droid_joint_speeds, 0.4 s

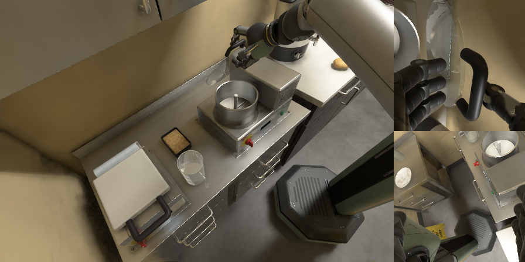R joints 39 95 54 144 -83 68 -113, 234 -238 616, 44 52 -73, 44 -84 -32, 126, tips 0 -75 145, 23 74 147, 0 74 147, -23 74 147. L joints 98 19 -87 101 -50 -22 -59, 624 -137 422, 56 -56 -61, 43 -43 80, 31, tips 0 26 142, 23 -24 144, 0 -23 144, -23 -23 144. Torso joints 913. Camera 645 444 781, 17 -56 -81, -98 -12 -13

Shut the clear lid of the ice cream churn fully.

[0.00, 0.00, 0.00, 0.00, 0.00, 0.00, 0.00, 0.00, 0.000, 0.000, 0.000, 0.000, 0.000, 0.000, 0.000, 0.000, 0.000, 0.000, 0.000, 0.000, -0.06, 0.35, -0.02, 0.59, -0.16, -0.10, 0.20, 0.67, 0.000, 0.044, 0.016, 0.000, -0.019, 0.007, 0.000, -0.019, 0.007, 0.000, -0.019, 0.007, 0.000]
